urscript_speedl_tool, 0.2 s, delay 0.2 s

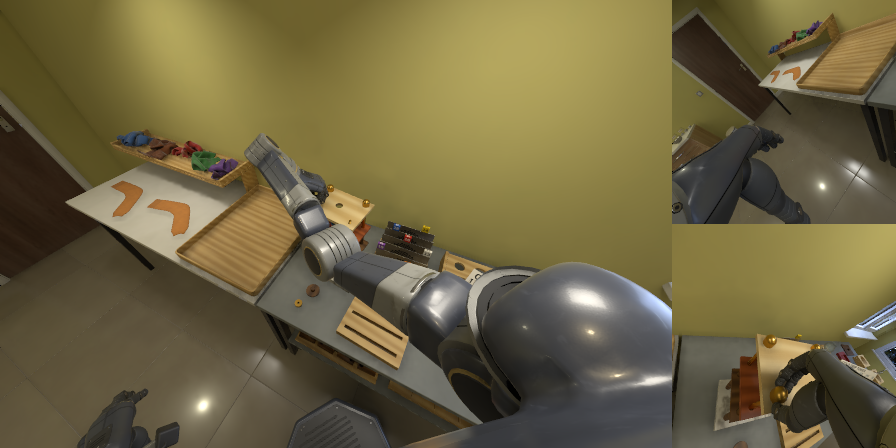R -75 475 561, 1 100 1, 93 -1 36, 18, tips 14 29 124, 24 63 125, 6 61 124, -10 42 56, -22 41 51. L -380 606 28, -8 99 10, 67 13 -73, 96, tips 15 12 123, 21 -106 124, 4 -106 125, -13 -107 122, -28 -104 102. Base. Head -26 46. Camera 860, 0 72 70, 100 0 0

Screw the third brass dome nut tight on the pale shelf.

speedl(in_tool([0.000, 0.000, 0.000, 0.00, 0.02, -1.78]), a=5) # right
rq_move(173) # right
set_thumb([0.003, -0.020, 0.000]) # right
set_index([0.000, 0.014, 0.000]) # right
set_middle([0.000, 0.023, 0.003]) # right
set_ring([-0.003, -0.005, 0.015]) # right
set_little([0.002, -0.007, 0.016]) # right
speedl(in_tool([0.000, 0.000, 0.000, 0.00, 0.00, 0.00]), a=5) # left
rq_move(0) # left
set_thumb([0.000, 0.000, 0.000]) # left
set_index([0.000, 0.000, 0.000]) # left
set_middle([0.000, 0.000, 0.000]) # left
set_ring([0.000, 0.000, 0.000]) # left
set_little([0.000, 0.000, 0.000]) # left
set_base([0.000, 0.000, 0.00])
set_head([0.00, 0.00])
